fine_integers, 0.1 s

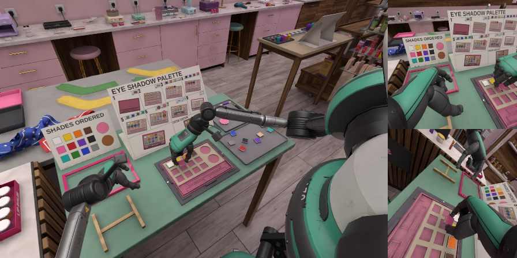R 465 -149 54, 0 0 -100, 52 85 0, 11, tips 15 29 124, 15 66 125, 7 44 67, -10 42 58, -22 41 53. L 539 31 107, -20 -53 -82, -94 35 0, 45, tips 15 -6 124, 15 -87 126, 6 -44 74, -10 -40 66, -22 -39 59. Base. Camera 171 262 658, 39 -65 -66, -85 -53 3
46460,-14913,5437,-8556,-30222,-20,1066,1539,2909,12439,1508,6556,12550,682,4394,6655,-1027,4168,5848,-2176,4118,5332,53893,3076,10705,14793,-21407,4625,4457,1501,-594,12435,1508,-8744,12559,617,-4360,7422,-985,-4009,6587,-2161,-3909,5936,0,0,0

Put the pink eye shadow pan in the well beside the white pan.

47373,-12916,5314,-7488,-30499,0,0,1570,3637,12254,1617,5799,12368,674,4395,6645,-1046,4189,5835,-2126,4065,5363,53882,3081,10708,14787,-21402,4629,4453,1492,-588,12435,1512,-8778,12583,618,-4351,7439,-983,-4009,6597,-2144,-3881,5894,0,0,0
